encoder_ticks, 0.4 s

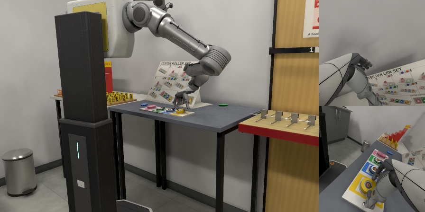R joints 3 59 -34 122 78 -58 -41, 371 -269 880, -15 3 -99, 19 98 1, 21, tips 15 24 122, 17 74 123, 7 48 68, -12 47 61. L joints 114 37 -89 78 -95 72 -112, 675 -41 1347, 0 0 -100, -100 0 0, 104, tips 9 10 133, 25 -112 135, 7 -113 135, -11 -113 131. Torso joints 891. Base. Camera -950 -919 1196, 84 51 -19, 51 -86 -3
2077,2723,1658,3440,2933,1383,1584,21,15,24,122,17,74,123,7,48,68,-12,47,61,3349,2467,1033,2932,970,2866,770,104,9,10,133,25,-112,135,7,-113,135,-11,-113,131,891,0,0,2048

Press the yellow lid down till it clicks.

2082,2726,1661,3442,2941,1379,1587,30,14,17,123,16,83,124,7,47,72,-12,45,64,3349,2467,1033,2932,970,2866,770,104,9,10,133,25,-112,135,7,-113,135,-11,-113,131,891,0,0,2048
